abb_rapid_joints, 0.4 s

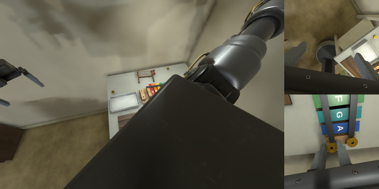R joints 22 110 -99 92 -13 16 -159, 67 -751 93, 0 -1 -100, 88 -48 0, 24. L joints 117 6 -109 71 -84 30 152, 589 102 373, 0 0 -100, 0 -100 0, 110. Torso joints 786. Base. Head -49 57. Camera 96 -53 688, 36 -41 -84, -75 -66 0
T_ROB_R: MoveAbsJ [21.8,110.0,-99.4,91.8,-13.5,16.4,-158.7], vmax, fine, tool0;
T_ROB_R: g_MoveTo 24.1;
T_ROB_L: MoveAbsJ [116.9,5.9,-109.2,71.3,-84.0,30.4,152.4], vmax, fine, tool0;
T_ROB_L: g_MoveTo 110.0;
Set_torso [785.8];
Set_base [0.0,0.0,0.0];
Set_head [-48.7,57.3];

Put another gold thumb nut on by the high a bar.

T_ROB_R: MoveAbsJ [21.7,109.7,-99.2,91.6,-13.6,16.4,-158.6], vmax, fine, tool0;
T_ROB_R: g_MoveTo 18.3;
Set_base [-0.1,0.0,0.0];
Set_head [-48.6,57.3];
